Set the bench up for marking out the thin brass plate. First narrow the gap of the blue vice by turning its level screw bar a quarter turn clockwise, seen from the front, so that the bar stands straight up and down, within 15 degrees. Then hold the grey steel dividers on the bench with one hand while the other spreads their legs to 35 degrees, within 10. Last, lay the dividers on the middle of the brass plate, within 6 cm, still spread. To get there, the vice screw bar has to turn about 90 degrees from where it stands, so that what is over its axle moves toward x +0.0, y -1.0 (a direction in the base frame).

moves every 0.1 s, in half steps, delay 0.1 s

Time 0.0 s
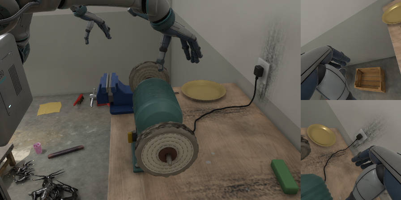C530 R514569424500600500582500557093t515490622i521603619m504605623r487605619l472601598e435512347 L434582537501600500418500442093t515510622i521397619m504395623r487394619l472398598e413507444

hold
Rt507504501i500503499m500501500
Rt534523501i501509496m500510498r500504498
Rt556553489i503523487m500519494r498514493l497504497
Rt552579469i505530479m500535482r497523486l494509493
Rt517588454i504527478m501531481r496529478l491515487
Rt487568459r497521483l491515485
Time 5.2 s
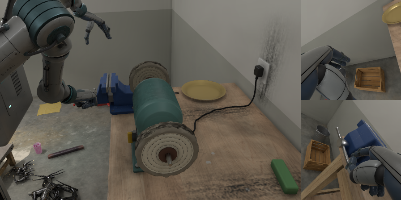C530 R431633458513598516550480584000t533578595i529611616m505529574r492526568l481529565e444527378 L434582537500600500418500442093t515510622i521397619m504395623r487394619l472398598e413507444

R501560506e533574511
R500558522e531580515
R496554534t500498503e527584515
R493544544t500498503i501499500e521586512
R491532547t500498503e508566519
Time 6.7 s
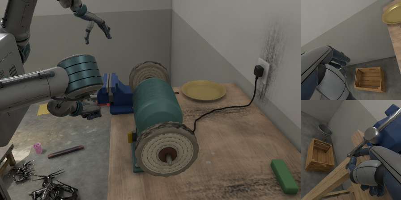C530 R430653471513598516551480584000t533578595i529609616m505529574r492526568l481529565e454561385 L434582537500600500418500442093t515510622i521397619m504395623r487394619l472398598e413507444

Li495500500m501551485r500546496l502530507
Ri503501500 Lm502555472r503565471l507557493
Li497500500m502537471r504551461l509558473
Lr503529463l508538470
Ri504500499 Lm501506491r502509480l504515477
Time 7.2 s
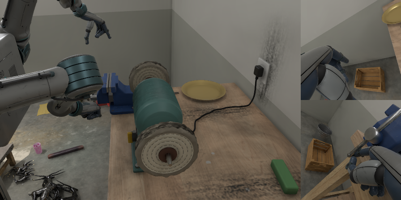C530 R430653472513598516551479584000t533578595i529611616m505529574r492526568l481529565e454561385 L434582537500600500418500442069t515510622i516397619m505456600r490460599l477452596e413507444

Ri503499500 Lm500504493l502503493
Ri503500500 Lm500503494l502501498
Ri503498500 L502502502502502500500r500500498l502501497
L509506509506506505500
L518512516511512509500e509502511
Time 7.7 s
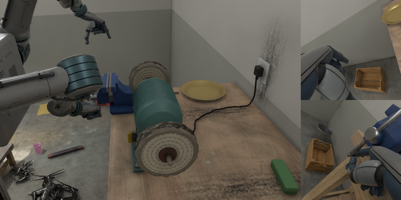C530 R430653472513598516551480584000t533578595i529612615m505529574r492526568l481529565e454561385 L434582537500600500418500443065t515510622i516397619m506464587r492468579l481467574e414507444

L530518523515516512500l501500498e510502515
Ri503498501 L541524528521522514500e512504519
Ri503500500 L555530532526528517500e518508524
L567536533530532519500e521512526
L581544533532536519500e523514531
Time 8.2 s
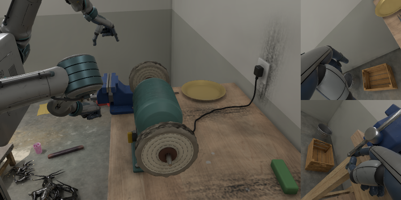C530 R430653472513598516551480584000t533578595i529610616m505529574r492526568l481529565e454561385 L444587544490598517409498458065t515510622i516397619m506464587r492468578l481468571e417508449

L595550530536538520500e525518535
Ri502499501 L604552523538540520500e524518537
L613556514538540518500e526522541
L620558502539538516500e525524545
Ri503500500 L624558491537536516500e523528547
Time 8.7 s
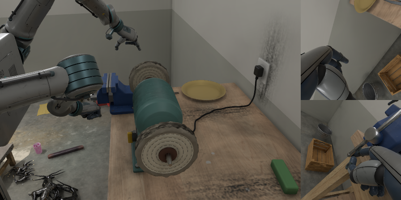C530 R430653472513598516551480584000t533578595i529611616m505529574r492526568l481529565e454561385 L470600552484584552401488490065t515510622i516397619m506464587r492468578l481468571e424514459

R496498500i502498500 L623554481535532516500e523530549
L618548470533526515500e521534548
L604538463528520517500e519536546
L591532457522516518500
L575526454516510522500
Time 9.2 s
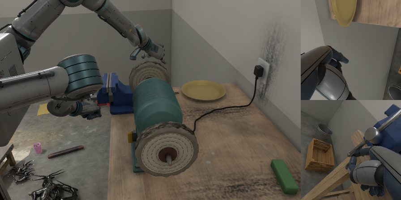C530 R430653472513598516551480584000t533578595i529610616m505529574r492526568l481529565e454561385 L501614548489562578405471510065t515510622i516397619m506464587r492468578l481468571e430522473

L557520456511506525500
L538512460505502529500e512542537
L522504464497502532500e508540543
L509498473491502533500e502538542
Ri503499501 L496494479484504535500e500536540
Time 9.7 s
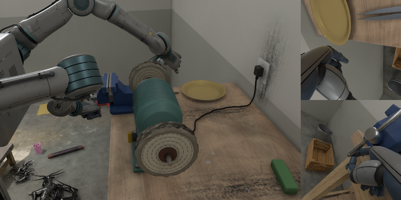C530 R430653472513598516551480584000t533578595i529609616m505529574r492526568l481529565e454561385 L515619536479552583416447512065t515510622i516397619m506464587r492468578l481468571e434534484

L488490485478506534500e498534538
Ri503500500 L483484492474508534500e496534536
L478482498473510531500e495532532
L474482503471512527500e495528530
L473484507471514523500e493528527
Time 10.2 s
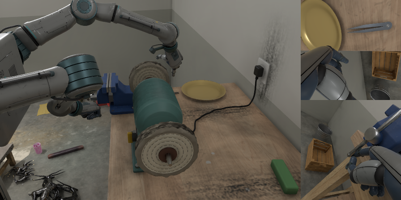C530 R430653472513598516551480584000t533578595i529610616m505529574r492526568l481529565e454561385 L512616532468558575435429527065t515510622i516397619m506464587r492468578l481468571e433543494

L473484511472514519500
L474484515474514515500
L476486514477512512500
L481488512481510508500
L485492508487508507500
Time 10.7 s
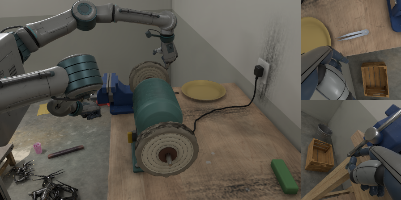C530 R430653472513598516551480584000t533578595i529610616m505529574r492526568l481529565e454561385 L505612534466570562456430555065t515510622i516397619m506464587r492468578l481468571e431548500

L489496507492506503500
L494498503496502502500
hold
hold
hold
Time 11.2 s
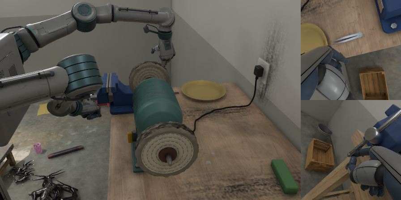C530 R430653472513598516551480584000t533578595i529610616m505529574r492526568l481529565e454561385 L503611536466574558460433562065t515510622i516397619m506464587r492468578l481468571e431550501

hold
R494494481i502499500 L501504494494504497500t500489500i500509503e493504509
R494490459 L501510486488508495500t500488500i500511503
R499482434500500498500 L500514478485510494500t500489500i500511503
R504478420500504498500i499500500 L503516472481512492500t500492497i499509498
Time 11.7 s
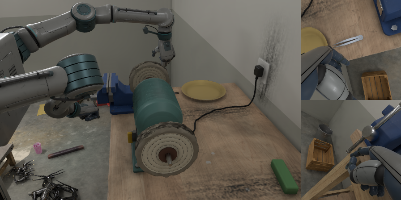C530 R429651466513598516550479584000t533578595i531609616m505529574r492526568l481529565e455559382 L503613534470578555461437567051t515500622i516405621m506464587r492468578l481468571e430550502

R513466417500508500500i498501500 L503522468477514492500t500489489i500513486
R524452426500512500500 L503524468475514489500t500489487i501512483
R537434452500512500500 L503524470475514489500t501489487i502509486
R544418478500510500500e486422444 L503522470475516489500t502489491i502510494
R547408489500508500500 L503524470475516491500t502489494i501510498
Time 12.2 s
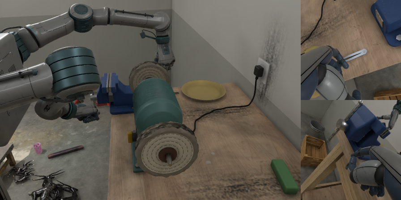C530 R435638448515598516557478579000t533578595i529610616m505529574r492526568l481529565e458550364 L504619524484590541467456584027t516484608i516422606m506464587r492468578l481468571e426552507

R547406493500506498500 L505526470475514491500t500496498i500503499
R545408493500506498500 L505526470477514490500t500489497i501510496m500501497r500501497l501500497
R545410491500508500500 L505526470477516490500t500497499i501503499m500500499r500501500l501500500
R543412490500508500500 L503530474475516491500t501491497i502510497m500501497r500501497l501500498
R545408493500506498500 L502538476475514491500t500502500i500500501m500499502r500500501l501500501
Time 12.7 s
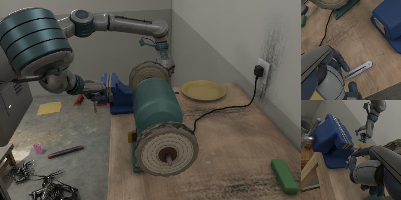C530 R447614446517597516562477575000t533578595i529610616m505529574r492526568l481529565e450530349 L506626515497598521477479595009t517472603i518433603m506464585r492469577l482468570e425557510

R543410490502506498500 L502540480479512492500t500502501i499497502
R540414484 L502536484481512492500
R524418466500498500500 L499530486485510492500
R507420448498494500500 L499524490488508495500
R496422437498490500500e447502406 L499514494
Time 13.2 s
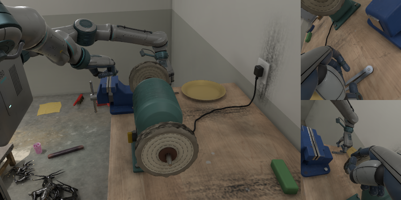C530 R457592441518597516564476573000t533578595i529610616m505529574r492526568l481529565e438519334 L507635510505600504487497599011t517474604i518431605m506463587r492469578l482468570e426566509

R493424435498488502500e454520405
R493426433498488502500e455532409
R493426433498490502500e456540419
R495426433496490502500 L500500500498500500500
R497428433496488502500
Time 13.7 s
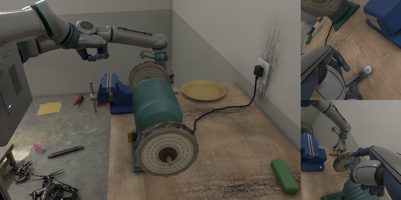C530 R455569422516597517556477580000t533578595i529610616m505529574r492526568l481529565e424524309 L507637509506600501488500599012t517474604i517431605m506463587r492469578l482468570e427568508

R496434439496488502500 L500500502500500500500
R496444445496490504500
R496456459498494504500
R497468472498496502500
R500484484
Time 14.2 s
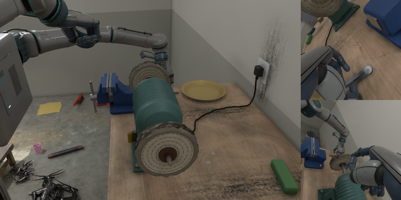C530 R453553408513598517549478585000t533578595i529610616m505529574r492526568l481529565e416534297 L507637510506600500489500599012t517474604i517431605m506463587r492469578l482468570e427568508

R501494494
hold
hold
L503516494500498500500
L503530490500496500500
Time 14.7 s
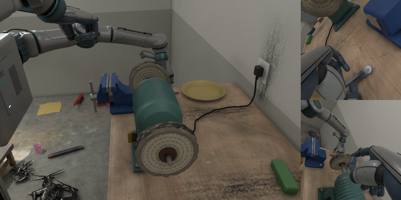C530 R453552406513598516548479585000t533578595i529610616m505529574r492526568l481529565e415534296 L507637510506600500488500599012t517474604i517431605m506463587r492469578l482468570e427568508

L501532494
L500526498
L500512500
R500500500 L500504500
hold
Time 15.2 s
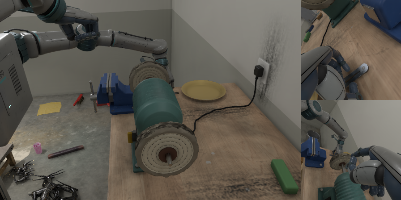C530 R453552406513598516548479585000t533578595i529610616m505529574r492526568l481529565e415534296 L507643508506600500487500599012t517474604i517431605m506463587r492469578l482468570e428571507

hold
Lt500495500i500504500
hold
hold
Li500504500
Lt500498500i500504500
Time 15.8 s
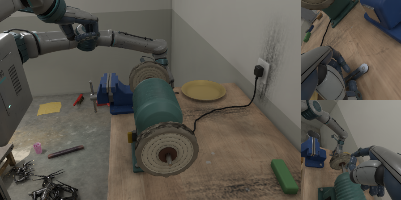C530 R453552406513598516548479585000t533578595i529610616m505529574r492526568l481529565e415534296 L507643508506600500487500599006t517470604i518434605m506463587r492469578l482468570e428571507

Lt500503500i500504500
Li501504500
Li501504500
Li501505499
Li500505499
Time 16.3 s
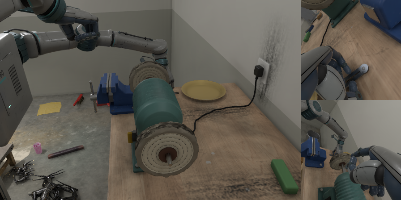C530 R453552406513598516548479585000t533578595i529610616m505529574r492526568l481529565e415534296 L507643508506600500487500599005t517471604i519439604m506463587r492469578l482468570e428571507

Li500502500
L500500500t500497499i500501499m500501499
L500498500t501495498i501502498m500502496r500501497l501500498
Lr500501496l501501497
L500496500t501495498i501505498m500502496r500501496l502501496
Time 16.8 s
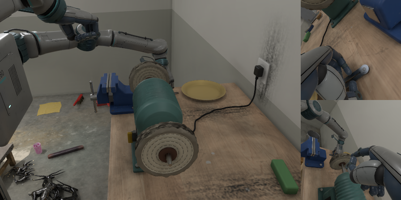C530 R453552406513598516548479585000t533578595i529610616m505529574r492526568l481529565e415534296 L507643508506600501487500599002t518470604i519442604m506465585r492469576l482468569e428571507

L500494500t500496498i501506497m500502496r500501496l502501496
L500492500t499496497i501507496m500502496r500501496l502500496
L500490500t499496497i501508495m500501496r500501496l501500496
L500486500m500501496r500501496l501500496
L500484500m501501496r500501496l501500496
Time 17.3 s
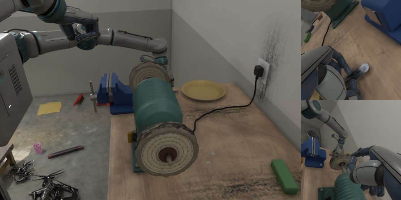C530 R453552406513598516548479585000t533578595i529610616m505529574r492526568l481529565e415534296 L507641508506600501487500599000t519469605i519441604m506467579r492471571l483469563e427570508

L500480500t499496496m501501496r500501496
L500474500m500501496r500501496l500500497
L500478500
L500490500t498496496m500500497r500500497
hold
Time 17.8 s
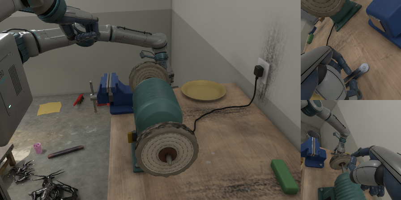C530 R453552406513598516548479585000t533578595i529610616m505529574r492526568l481529565e415534296 L507636508506600501487500599000t519468605i519441604m507468573r492472566l483470558e426567509

hold
Lm500499498r499499498l501499500
Li501507496m499502500
Lm499502500
Lm499502500
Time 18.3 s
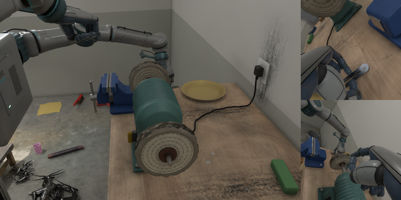C530 R453552406513598516548480585000t533578595i529610616m505529574r492526568l481529565e415534296 L507636508506600501487500599000t518468605i519441604m507469571r492471565l483469557e426567509

Lm499501501
hold
Li501506497
hold
hold
hold
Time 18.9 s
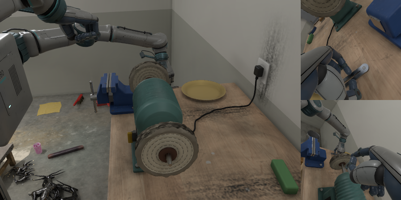C530 R453552406513598516548480585000t533578595i529610616m505529574r492526568l481529565e415534296 L507636508506600501487500599000t518468605i518440605m506470572r492471565l483469557e426567509

hold
L493482493500496500500
L483462486500490500500
L470442481500486500500e439458550
L461432474500482500500
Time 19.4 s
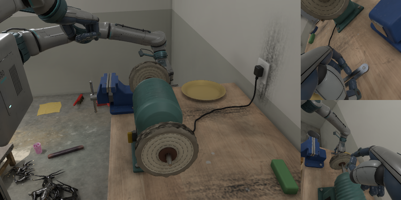C530 R453552406513598516548480585000t533578595i529610616m505529574r492526568l481529565e415534296 L506632507505600501483500599000t518468605i518440605m506470572r492471565l483469557e422563513

L457424469500478500500
L453424467500478500500
L450426463498476500500
L446428460498474502500
L444428460498474502500
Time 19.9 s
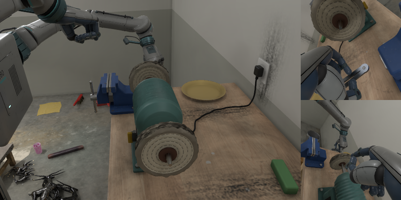C530 R453552406513598516548479585000t533578595i529610616m505529574r492526568l481529565e415534296 L494613499506600502464500593000t518467605i518440605m506470572r492471565l483469557e401553525

L442428460500474500500
L446430462500474502500
L448430460500474502500
L450432455500474502500
L451436445498474502500
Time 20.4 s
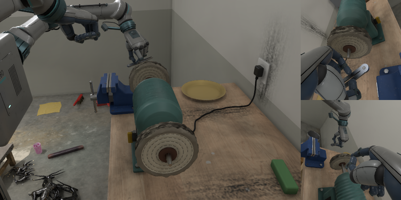C530 R453552406513598516548479585000t533578595i529610616m505529574r492526568l481529565e415534296 L479593488505600504442500581000t518467605i518440605m506470572r492471565l483469557e382555529

L457448433498474502500
L462460424500476502500
L464466418500478500500
L467466416500478500500e513476495
L469468416500478502500e519462492
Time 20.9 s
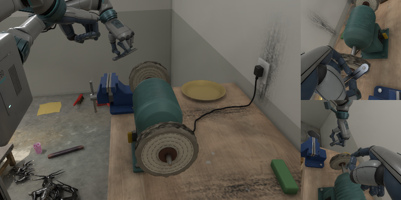C530 R453552406513598516548480585000t533578595i529610616m505529574r492526568l481529565e415534296 L467580470504600505425500566000t518467605i518440605m506470572r492471565l483469557e378554530

L468470418498478502500
L470470424498480500500
L471472431498482500500e524452480
L476476443498484500500e522460482
L482484458500488500500
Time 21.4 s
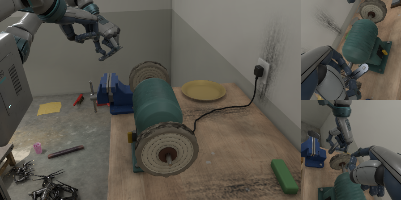C530 R453552406513598516548480585000t533578595i529610616m505529574r492526568l481529565e415534296 L459571449503600505413500550000t518467605i518440605m506470572r492471565l483469557e383541526

L490490477500494500500
hold
hold
hold
hold
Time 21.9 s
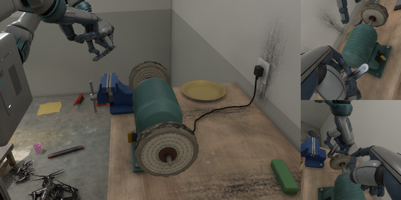C530 R453552406513598516548480585000t533578595i529610616m505529574r492526568l481529565e415534296 L456569443503600505410500545000t518467605i518440605m506470572r492471565l483469557e385536523

hold
R500504500 L500504500
R500512500e504518500 L500514500e500514500
R500522500e504528500 L500522500e500526500
R502530500e502534500 L500530500e500534500
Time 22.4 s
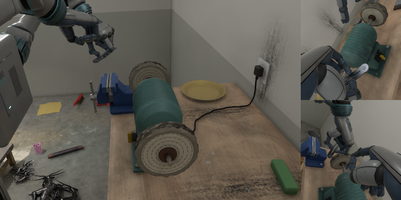C530 R453554406513598516548480585000t533578595i529610616m505529574r492526568l481529565e416535296 L456571443503600505410500545000t518467605i518440605m506470572r492471565l483469557e385537523

R502538500e500538500 L500536500e500536500
R500548500e500544498 L500546500e500544500
R498552500e498546498 L500552500e502546502
R500550500e500544498 L500550500e500544502
R500544500e500542500 L500544500e500540500
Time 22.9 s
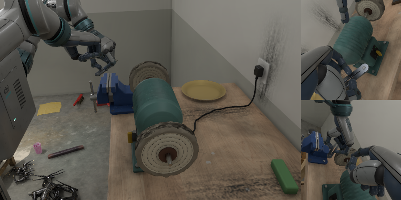C530 R453566406513598516548479585000t533578595i529610616m505529574r492526568l481529565e416546296 L456583443502600505411500545000t518467605i518440605m506470572r492471565l483469557e385548524

R500540500e500540500 L500540500e500540500
R500538500e500540500 L500536500e500540500
R500540500e500540500 L500538500e500540500
R500538500e500540500 L500538500e500538500
R500536500e500538500 L500538500e500538500
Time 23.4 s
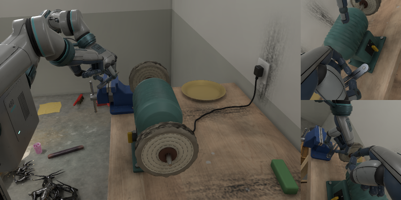C530 R453577406513598516548480585000t533578595i529610616m505529574r492526568l481529565e416558296 L456594443503600505411500545000t518467605i518440605m506470572r492471565l483469557e385559524

R500540500e500540500 L500540500e500540500
R500540500e500540500 L500540500e500540500
R500540500e500540500 L500538500e500540500
R500542500e498540500 L500540500e500540500
R498540500e498540500 L500540500e500540500
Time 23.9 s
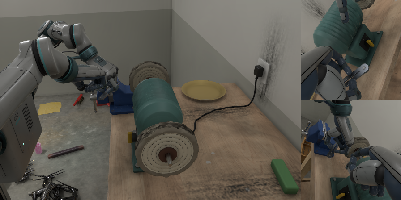C530 R453588406513598516548479585000t533578595i529610616m505529574r492526568l481529565e416568296 L456605443503600505411500545000t518467605i518440605m506470572r492471565l483469557e385570524

R498540500e500542500 L500540500e500540500
R500540500e500542500 L500538500e500540500
R502540500e500540500 L500538500e500540500
R500540500e500540500 L500540500e500540500
R500540500e500540500 L500542500e500540500
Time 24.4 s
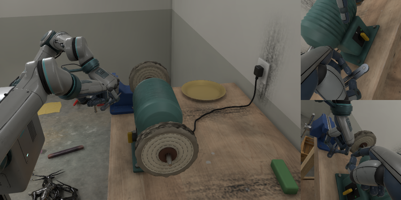C530 R453599406513598516548479585000t533578595i529610616m505529574r492526568l481529565e416579296 L456616443503600505411500545000t518467605i518440605m506470572r492471565l483469557e385581524

R500540500e500540500 L500540500e500540500
R500542500e500542500 L500542500e500542500
R500540500e500542500 L500538500e500540500
R500540500e500542500 L500540500e500540500
R500540500e500542500 L500540500e500540500
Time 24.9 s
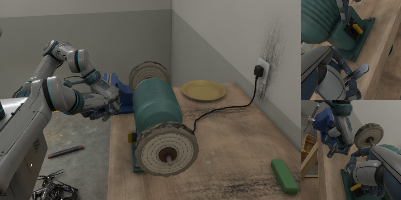C530 R453610406513598516548479585000t533578595i529610616m505529574r492526568l481529565e416590296 L456627443503600505410500545000t518467605i518440605m506470572r492471565l483469557e385592524

R500536500e500538500 L500536500e500538500
R500530500e500536502 L500530500e500536498
R500520500e500528502 L500520500e500528498
R500512500 L500510500
hold
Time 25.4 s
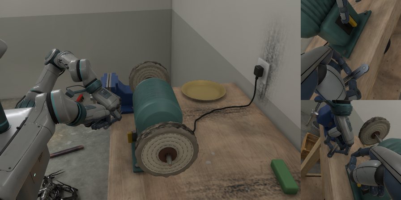C530 R453618406513598516548479585000t533578595i529610616m505529574r492526568l481529565e416600296 L456635443503600505410500545000t518467605i518440605m506470572r492471565l483469557e385602523

hold
L512510503
L523516506
L527520509
R500500500 L527520507
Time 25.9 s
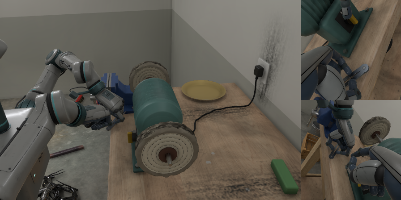C530 R453618406513598516548480585000t533578595i529610616m505529574r492526568l481529565e416601296 L460637444502600505411500545000t518467605i518440605m506470572r492471565l483469557e386602523

L520518504
L512518501
L506514501
L502510500
L500508500
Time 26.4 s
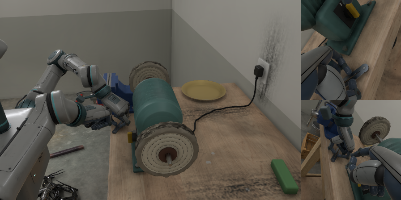C530 R453618406513598516548480585000t533578595i529610616m505529574r492526568l481529565e416601296 L464642445503600505411500545000t518467605i518440605m506470572r492471565l483469557e388603523

L500506500
L500504500
L500504500
hold
hold
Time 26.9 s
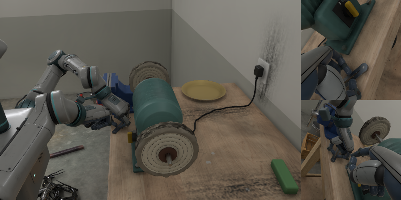C530 R453618406513598516548479585000t533578595i529610616m505529574r492526568l481529565e416601296 L464643445503600505410500545000t518467605i518440605m506470572r492471565l483469557e388604523

Lt500498498i501503498m500500501r500500499
Lt499500500i500500501m501500500r500500501l500500501
Lt500502500i500498500m500500499r499500500l499500500
Lt500505501i499496501m500500499r500500499l500500499
Lt499508500i498490501m500499503r500500503l500500502
Lt499505499i498489501m500498508r500500505l501501506
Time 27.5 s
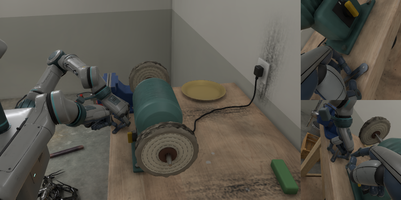C530 R453618406513598516548479585000t533578595i529610616m505529574r492526568l481529565e416601296 L464643445503600505410500545000t518469605i518438605m506470572r492471565l482469557e388604523

Li499490501m501498509r500498509l500501508
Lt500500499i499493500m500497508l500500506
L502500500m500496506r500498506l500499504
L502496500i499498500m500496505r499499505l500498507
L500488500i500502500m500497504
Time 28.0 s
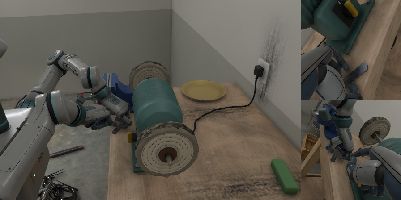C530 R453618406513598516548479585000t533578595i529610616m505529574r492526568l481529565e416601296 L464643445503600505411500545013t517474604i517426605m506467582r492470574l482469565e388604523

L500480500i500504500
L492472499i500504500
L480466498i500503500
L478472498
L488484499i500501500
